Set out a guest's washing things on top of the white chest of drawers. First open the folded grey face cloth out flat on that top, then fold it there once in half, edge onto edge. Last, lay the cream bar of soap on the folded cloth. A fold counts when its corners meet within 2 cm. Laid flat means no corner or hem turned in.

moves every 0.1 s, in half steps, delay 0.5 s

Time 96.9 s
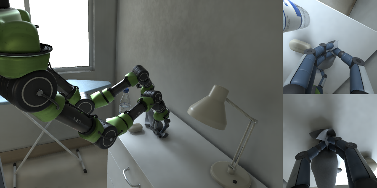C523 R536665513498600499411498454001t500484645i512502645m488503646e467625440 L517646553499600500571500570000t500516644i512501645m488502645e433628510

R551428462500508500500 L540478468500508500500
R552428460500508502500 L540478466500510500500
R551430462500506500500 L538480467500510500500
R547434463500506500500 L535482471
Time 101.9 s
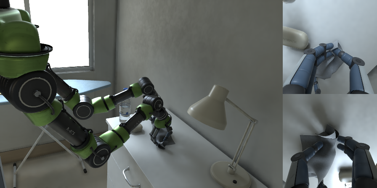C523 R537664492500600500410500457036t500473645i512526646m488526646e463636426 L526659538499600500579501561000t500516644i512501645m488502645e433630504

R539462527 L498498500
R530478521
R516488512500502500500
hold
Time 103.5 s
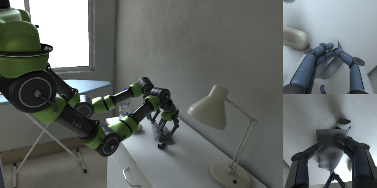C523 R545659497499600500407499463035t500474645i512526646m488525646e470628432 L526659538499600500579501561000t500516644i512501645m488502645e433630504

hold
hold
hold
Ri500500501m500501501
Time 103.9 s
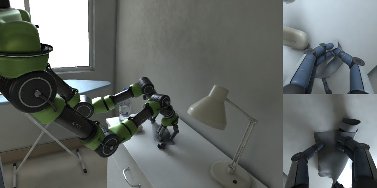C523 R546666498498600500406498465035t500474645i512526646m488525646e470629432 L526659538499600500579501561000t500516644i512501645m488502645e433630504

Rt500504500i500497501m500497501
R497506497t500505500i500496500m500496500
R493506496t500505500i500495500m500495500
R493506496t500505500i500495500m500495500
R493506496t500505500i500496500
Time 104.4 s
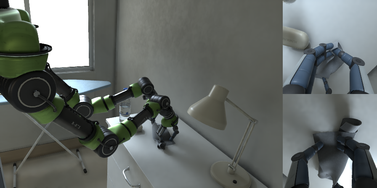C523 R546666498498600500406498465035t500474645i512526646m488525646e470629432 L526659538499600500579501561000t500516644i512501645m488502645e433630504

R493506496t500505500i500496500m500496500
R491506496t500505500i500496500m500496500
R491506496t500505500
R491506496t500505500i500496501m500497501
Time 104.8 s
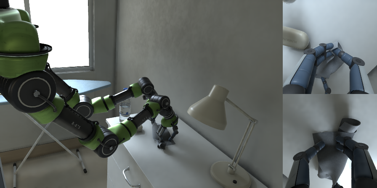C523 R545666497498600500406498465025t500479645i512522646m488521646e469629432 L526659538499600500579501561000t500516644i512501645m488502645e433630504

R491506496t500505500m500497501
R491506494t500505500i500496501m500497501
R491508494t500505500i500496501m500496501
R491508496t500506499i500495500m500496500
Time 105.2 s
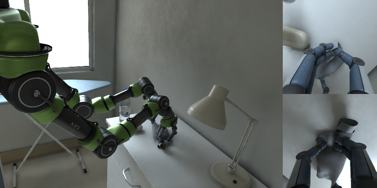C523 R544666497498600500406499465015t500485645i512518646m488517646e469630431 L526659538499600500579501561000t500516644i512501645m488502645e433630504

R489508495t500501499i500495500m500495500
Ri500495500m500495500
R493508496i500495500m500496500
R495506497i500495500m500496500
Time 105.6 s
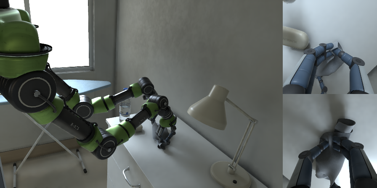C523 R543666497499600500406499465008t500489646i512514647m488514647e468630431 L526659538499600500579501561000t500516644i512501645m488502645e433630504

Ri500495500m500496500
Ri500495500
R498508498i500495500m500496501
Rt500501500i500495500
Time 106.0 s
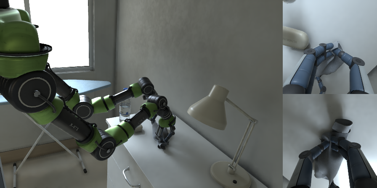C523 R542666496499600500406499465002t500489646i512509646m488509646e467631430 L526659538499600500579501561000t500516644i512501645m488502645e433630504

Rt500502499i500498499m500499500
Rt500507498i500496498m500497499
Rt500511496i500493497m500495497
hold
hold
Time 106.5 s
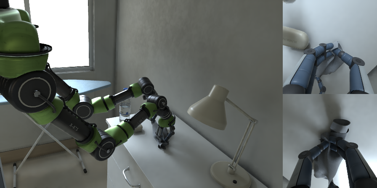C523 R542666496499600500406499465000t500488646i512505647m488506647e467631430 L526659538499600500579501561000t500516644i512501645m488502645e433630504

R499490496498498500500 L497482495
R499472496498494500500 L493466492500502500500
R499454494498490498500 L492454488
R500442490500490498500t500508497 L492448482500504498500
R498434479503494495500 L490440469503506495500
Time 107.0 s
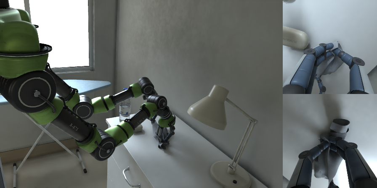C523 R542666496499600500406499465000t500489646i512504647m488506646e467631430 L526659538499600500579501561000t500516644i512501645m488502645e433630504

R499428467504500493500 L492430455506508491500
R500418453507506489500 L492420443509510488500
R501406439507510487500 L494414433509512486500
R501402431509512486500 L495410431509514486500
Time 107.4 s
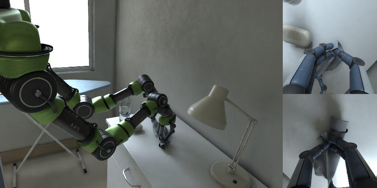C523 R542660496500600499408499461000t500490645i512504647m488505646e467631431 L525653536500600500580500560000t500516644i512501645m488502645e434629503

R502398427510512484500 L493410429510514484500
R498398428510512484500 L487410429510514484500
R492400426508512483500 L476414431510512484500
R477404427508510483500 L462418432510510484500
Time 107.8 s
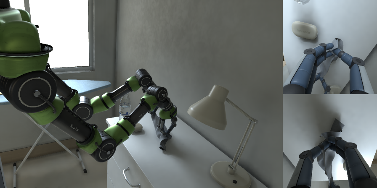C523 R543647489505600503407506463000t500490645i512504647m488505646e467632428 L525641528506600504583492556000t500516644i512501645m488502645e434631500

R463408426510508484500 L450424431510506484500
R449414427510506482500 L439428433510504484500
R436420426510504482500 L432432436510502484500
R430424429510504482500 L430434437508502483500
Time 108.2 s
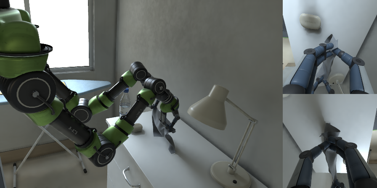C523 R543630477515599508406517470000t500490645i512504647m488505646e467634424 L523626517516598509586481548000t500516644i512501645m488502645e434631494

R431426431510504484500 L431438440507502485500
R439436441507504485500 L440446448507502487500
R451450452507504489500 L452458459506502491500
R468468470 L469474475503500495500
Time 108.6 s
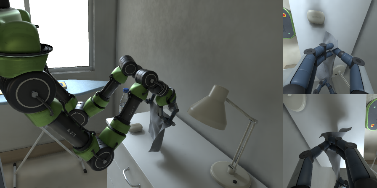C523 R536616465526596513407528475000t500490645i512504647m488505646e465637421 L515614506526595514585470544000t500516644i512501644m488502645e431633488

hold
hold
hold
hold
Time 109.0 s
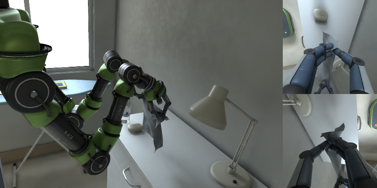C523 R526605455535592517410538479000t500490645i512504647m488505646e463639419 L505604497535592518582461542000t500516644i512501644m488502645e429635483

hold
hold
hold
hold
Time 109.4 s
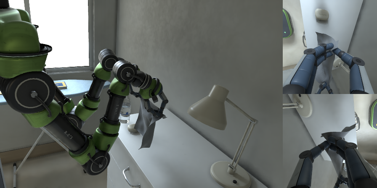C523 R524603453536592518410539480000t500490645i512504647m488505646e463638419 L503603495535592518582460542000t500516644i512501644m488502645e429635481

hold
hold
hold
hold
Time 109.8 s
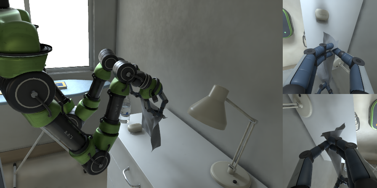C523 R524603453536592518410539479000t500490645i512504647m488505646e463638419 L503603495535592518582460542000t500516644i512501644m488502645e429635481

hold
hold
hold
hold
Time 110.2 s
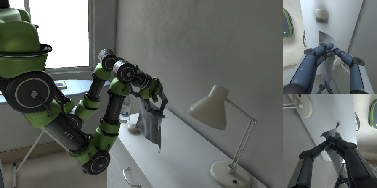C523 R524603453536592518410539479000t500490645i512504647m488505646e463638419 L503603495535592518582460542000t500516644i512501644m488502645e429635481

hold
hold
hold
hold
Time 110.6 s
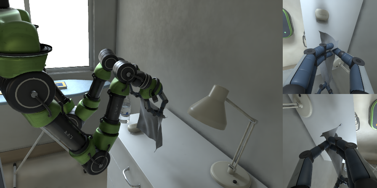C523 R524603453536592518410539479000t500490645i512504647m488505646e463638419 L503603495535592518582460542000t500516644i512501644m488502645e429635481

hold
hold
hold
hold
